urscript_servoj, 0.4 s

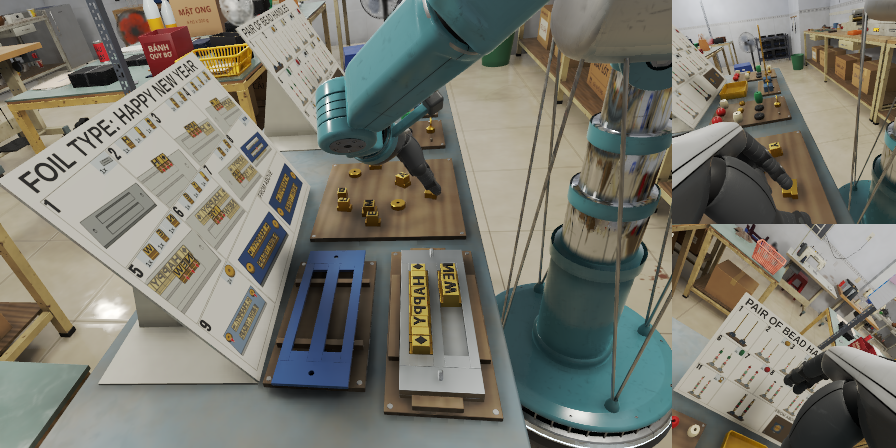R joints 41 8 -35 118 8 -114 38, 464 -89 320, 0 0 -100, 100 0 0, 96, tips 15 -12 123, 21 106 124, 4 106 125. L joints 38 58 -76 79 -55 56 116, 291 262 58, -50 -24 -83, -44 90 0, 15, tips 15 -25 124, 15 -68 126, 6 -43 74. Torso joints 426. Base. Camera 170 821 379, 38 -73 -56, -92 -38 -13
servoj([0.7234, 0.1379, -0.6093, 2.0547, 0.1403, -1.9940, 0.6681]) # right
rq_move(0) # right
set_thumb([0.015, -0.012, 0.123]) # right
set_index([0.021, 0.106, 0.124]) # right
set_middle([0.004, 0.106, 0.125]) # right
servoj([0.6554, 1.0043, -1.3185, 1.3858, -0.9530, 0.9687, 2.0290]) # left
rq_move(214) # left
set_thumb([0.015, -0.025, 0.124]) # left
set_index([0.015, -0.068, 0.126]) # left
set_middle([0.006, -0.043, 0.074]) # left
set_torso([0.426])
set_base([0.000, 0.000, 0.0000])

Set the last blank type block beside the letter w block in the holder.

servoj([0.7229, 0.1383, -0.6083, 2.0547, 0.1412, -1.9933, 0.6678]) # right
servoj([0.7743, 0.7932, -1.3736, 1.1725, -1.0019, 1.2231, 2.0022]) # left
set_base([0.000, 0.000, 0.0002])
